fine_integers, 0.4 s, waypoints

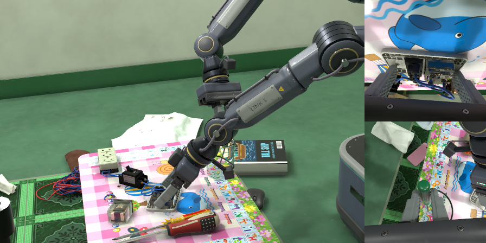R 567 -101 378, -4 60 -80, 95 28 16, 16. L 755 -17 272, 61 -23 -76, 36 93 0, 89. Camera 940 1245 971, -17 -91 -38, -98 21 -5
56738,-10063,37825,-15282,-21588,-6889,1634,75540,-1731,27244,4429,24007,-1635,8890

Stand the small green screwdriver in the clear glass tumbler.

56750,-10071,37824,-15281,-21595,-6895,3134,75398,-1739,26843,4441,24079,-1627,8900
